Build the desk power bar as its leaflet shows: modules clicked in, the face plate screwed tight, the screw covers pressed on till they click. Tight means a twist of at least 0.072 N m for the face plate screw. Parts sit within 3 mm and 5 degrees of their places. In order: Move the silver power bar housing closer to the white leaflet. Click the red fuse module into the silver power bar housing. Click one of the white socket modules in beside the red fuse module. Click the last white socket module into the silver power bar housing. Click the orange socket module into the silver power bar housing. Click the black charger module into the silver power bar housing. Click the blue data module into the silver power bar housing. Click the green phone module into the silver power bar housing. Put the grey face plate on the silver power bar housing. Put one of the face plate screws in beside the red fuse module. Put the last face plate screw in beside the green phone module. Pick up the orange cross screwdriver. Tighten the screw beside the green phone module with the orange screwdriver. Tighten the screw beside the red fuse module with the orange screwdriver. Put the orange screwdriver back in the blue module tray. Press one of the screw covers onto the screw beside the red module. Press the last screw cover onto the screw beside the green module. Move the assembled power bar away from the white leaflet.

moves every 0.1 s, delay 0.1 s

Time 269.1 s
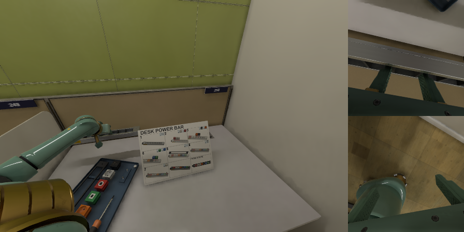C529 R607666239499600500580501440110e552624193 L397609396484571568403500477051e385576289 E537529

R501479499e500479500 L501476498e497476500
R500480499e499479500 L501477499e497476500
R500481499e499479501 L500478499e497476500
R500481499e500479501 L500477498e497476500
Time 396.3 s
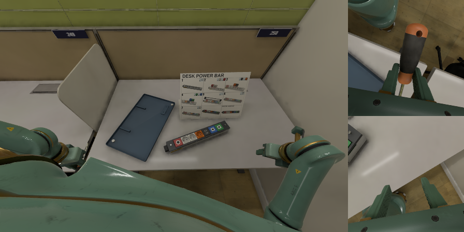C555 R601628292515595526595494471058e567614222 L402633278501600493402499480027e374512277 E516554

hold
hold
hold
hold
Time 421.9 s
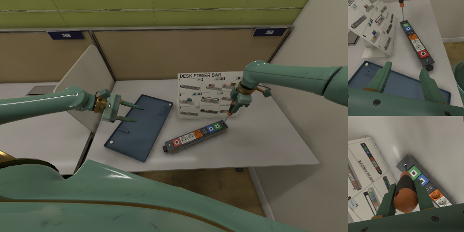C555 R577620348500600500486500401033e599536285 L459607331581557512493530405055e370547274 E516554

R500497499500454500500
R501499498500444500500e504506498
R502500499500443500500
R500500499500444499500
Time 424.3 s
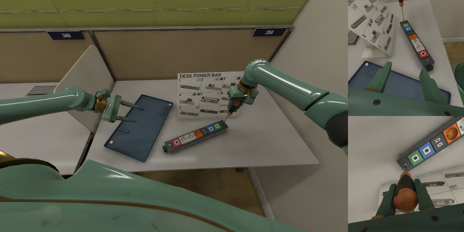C555 R578619349500600500401500487033e601554281 L459607331581557512493530405055e370548274 E516554

R499500499500488500500
hold
R500499500
R500499500500504500500
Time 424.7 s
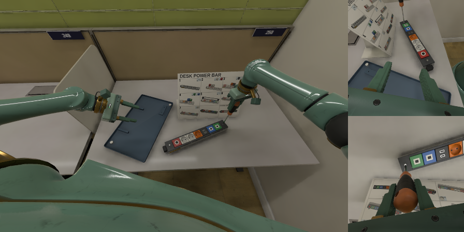C555 R577619349500600500405500468033e601555281 L459607331581557512493530405055e370548274 E516554

R501502500500524500500
R501505499501545500500
R501504499501555500500
R502501500500556501500
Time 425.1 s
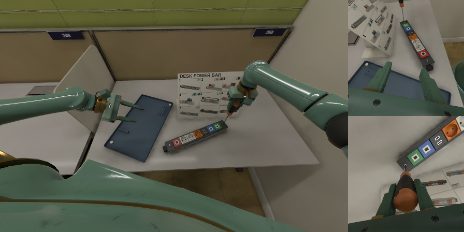C555 R578620349500600501401500513033e601555281 L459607331581557512493530405055e370548274 E516554

R501500500500557501500e500492502
R500500499500557500500
R500500499500557500500
R501500499500557501500
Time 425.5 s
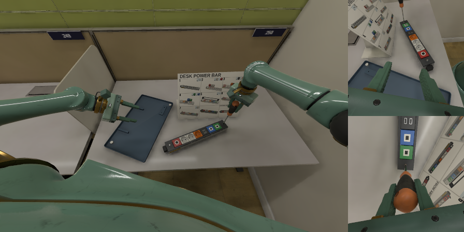C555 R578621349501600500445500583033e602553282 L459608331581557512493530405055e370548274 E516554

R501500499500558501500
R500500498501557501500e503492501
R500500497501557501500
R500500499500557501500
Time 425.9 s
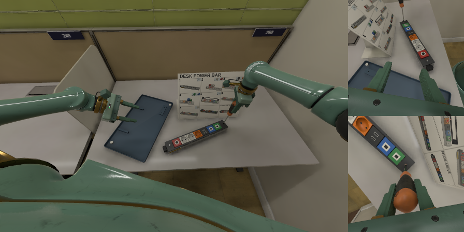C555 R579620349500600501528499596033e602550282 L459607331581557512493530405055e370548274 E516554

R499500499500558501500
R498500499500557500500
R499500500500557501500e499491502
R499500500500557501500
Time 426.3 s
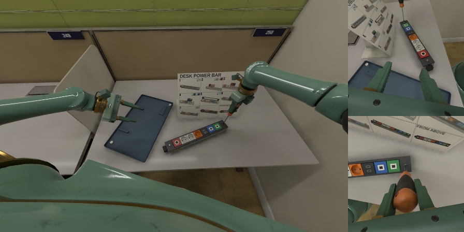C555 R578620348501600500591499541033e603547282 L459607331581557512493530405055e370548274 E516554

R499500499501557501500
R498500499501556500500
R499500499501557501500e499491502
R499500500501557501500
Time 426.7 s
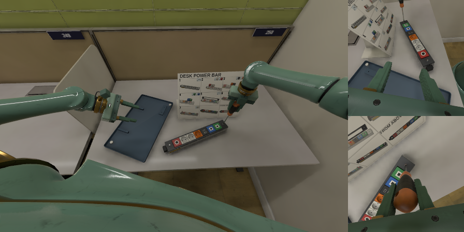C555 R578620348501600500591500458033e602543283 L459607331581557512493530405055e370547275 E516554

R499500501500557501500
R498500501500557500500
R499500501500557500500e495491503
R500500500501553501500
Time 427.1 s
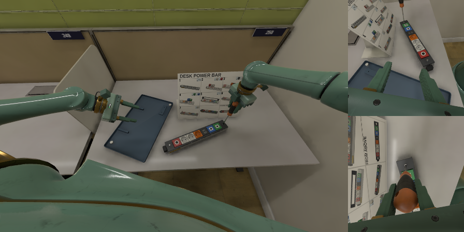C555 R577620348500600500526500403033e600540284 L459607331581557512493530405055e370548274 E516554

R499500500501533500500
R500500500500511500500
hold
R500500500
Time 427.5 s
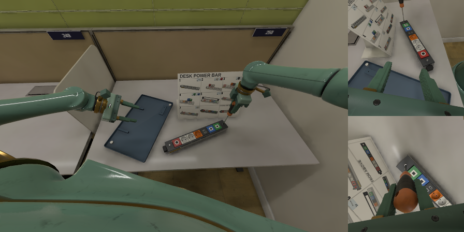C555 R578621348500600500486500401033e599537285 L459607331581557512493530405055e370548274 E516554

hold
R500497500
R500494500500496500500
R500494499500476500500
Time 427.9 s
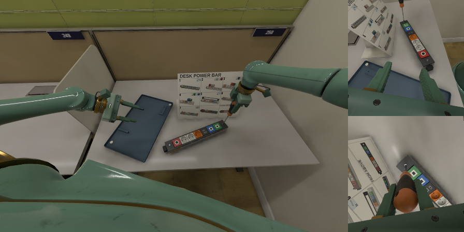C555 R577620348500600500487500401033e599537285 L459607331581557512493530405055e370548274 E516554

R500497498500455500500e504503497
R501499498500445500500
R502499499500444500500
R501499499500444500500
